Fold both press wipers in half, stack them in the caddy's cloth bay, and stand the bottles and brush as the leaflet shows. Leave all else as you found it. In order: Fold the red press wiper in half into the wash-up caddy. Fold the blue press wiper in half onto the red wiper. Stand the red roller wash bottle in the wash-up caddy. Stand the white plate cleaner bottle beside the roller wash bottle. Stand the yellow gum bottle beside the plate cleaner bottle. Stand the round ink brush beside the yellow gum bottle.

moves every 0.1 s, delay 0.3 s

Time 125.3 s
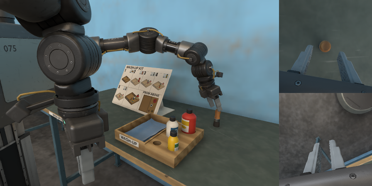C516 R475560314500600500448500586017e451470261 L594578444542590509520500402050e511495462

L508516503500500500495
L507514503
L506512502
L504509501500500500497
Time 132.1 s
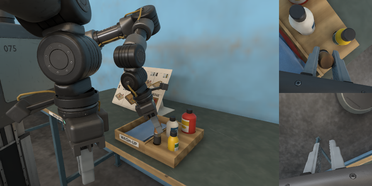C516 R475560314500600500448500586017e451470261 L519578392543590500499500400025e508477435

L499505500
L500505500
L500504500
hold
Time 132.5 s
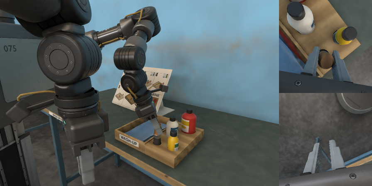C516 R475560314500600500448500586017e451470261 L519580392543591500499501400025e508479434

hold
hold
L500503500
L500507500e500503497
L500509500
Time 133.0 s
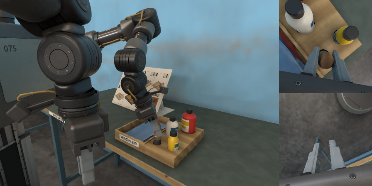C516 R475560314500600500448500586017e451470261 L519582392543590500499500400025e508480434

L500508500
L500508500
L499508500
L499506500
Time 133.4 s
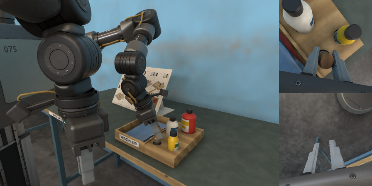C516 R475561314500600500448500586017e451470261 L519584391543591500499500400025e508481433

L500504500
L500502500
hold
hold
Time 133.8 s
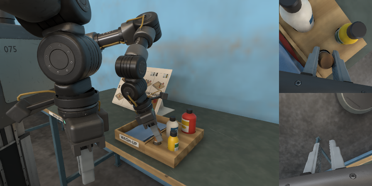C516 R475560314500600500448500586017e451470261 L519587391543590500499500400025e509484432

L500501500500500500516
hold
hold
L500500500
R500500500500500500515 L499498500
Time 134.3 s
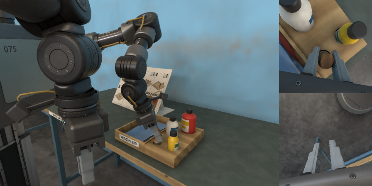C516 R475560314500600500448500586017e451470261 L519587391543590500499500400030e509484432

L497495500
R500500500500500500524 L495491500
L493487500
R499500500500500500515 L492483500
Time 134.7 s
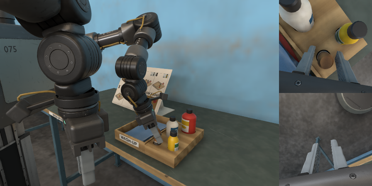C516 R475560314500600500448500586030e451470261 L519587391543590500499500400041e509484432

L491479500
R500499500500500500514 L490476500500500500508
L489473501
R500500501500500500515 L488470501500500502527
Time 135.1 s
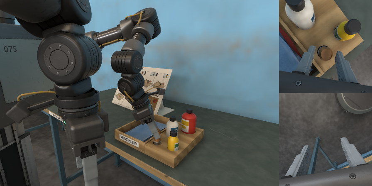C516 R475561313500600500448500586061e451470261 L516582391543590500499500400041e508480432

L486465501500500504500e487466508
R500500500500500500515 L484462501500500504524
L484460500500500504500
R499500500500500500506 L485463500500500504500
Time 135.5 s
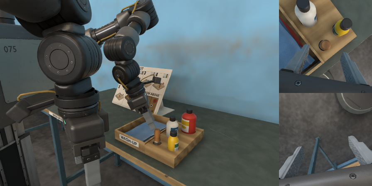C516 R475561314500600500448500586090e451470261 L511571392542591500499500400068e505471433

L489468501501500504500
L491475501
L494481501500500502500
L496489500
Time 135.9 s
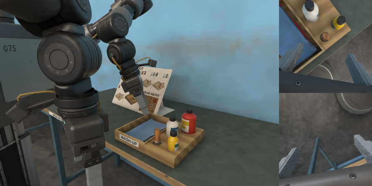C516 R475560314500600500448500586110e452470261 L505556392537593499499500400087e499458438

L498495500
hold
hold
hold
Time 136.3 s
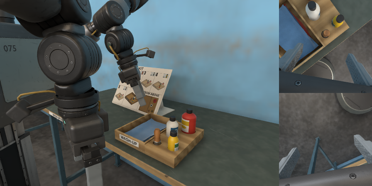C516 R475560314500600500448500586110e452470261 L503549392535594500499500400087e496452441

hold
hold
hold
hold
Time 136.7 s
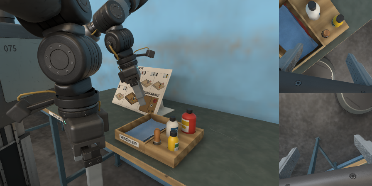C516 R475560314500600500448500586110e452470261 L503549392535594500499500400087e495452441

hold
hold
hold
hold
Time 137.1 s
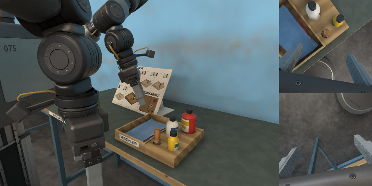C516 R475560314500600500448500586110e452470261 L503549392535594500499500400087e495452441

done
